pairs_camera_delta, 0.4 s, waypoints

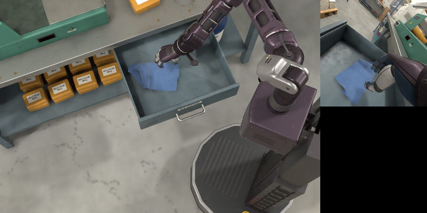R 32 -166 1880, 3 31 95, -99 13 -1, 36, tips 13 15 104, 17 64 105, 4 64 105, -10 64 103, -23 66 92. Camera 2571, -3 -31 -95

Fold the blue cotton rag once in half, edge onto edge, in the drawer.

position x=+9 y=-3 z=+13 rotation rx=+1.0 ry=+8.8 rz=+27.1 grip=+14 thumb thumb_x=+0 thumb_y=-8 thumb_z=+0 index index_x=+0 index_y=+7 index_z=+0 middle middle_x=+0 middle_y=+7 middle_z=+0 ring ring_x=+0 ring_y=+7 ring_z=+0 little little_x=+1 little_y=+8 little_z=+0
